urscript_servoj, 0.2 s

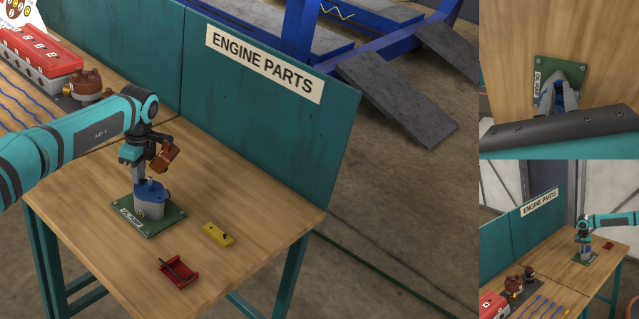R joints -45 1 100 0 79 89, 493 426 95, 0 -1 -100, 70 72 -1, 16. Camera 267 -564 930, 37 71 -60, 91 -39 11
servoj([-0.7803, 0.0225, 1.7452, -0.0038, 1.3773, 1.5495])
rq_move(218)

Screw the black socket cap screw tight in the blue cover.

servoj([-0.7784, 0.0237, 1.7447, 0.0012, 1.3778, 0.9009])
